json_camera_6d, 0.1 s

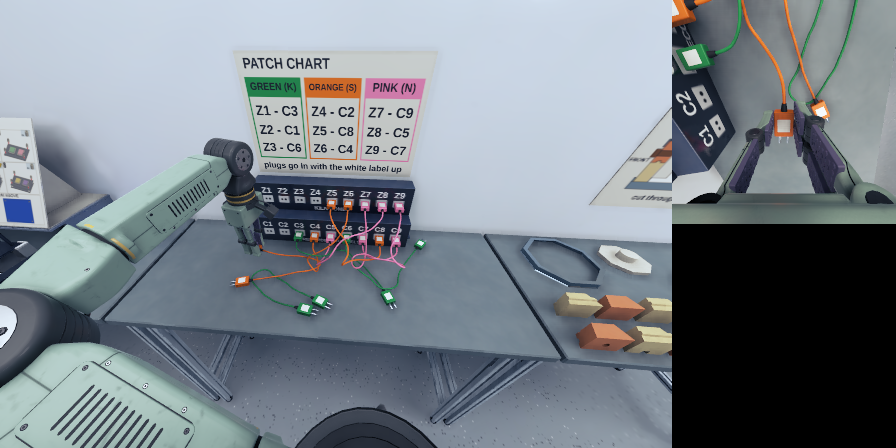R -217 57 605, -1 78 63, -29 60 -75, 24. Base. Camera 1359, 0 -78 -62
{"arm": {"position": [-0.217, 0.057, 0.605], "rotation": [0.956, 0.191, -0.223, -0.294, 0.598, -0.746], "gripper": 0.024}, "base": [0.000, 0.000, 0.000]}

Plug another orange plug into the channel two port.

{"arm": {"position": [-0.205, 0.042, 0.606], "rotation": [0.759, 0.414, -0.502, -0.651, 0.475, -0.593], "gripper": 0.000}, "base": [0.000, 0.000, 0.000]}
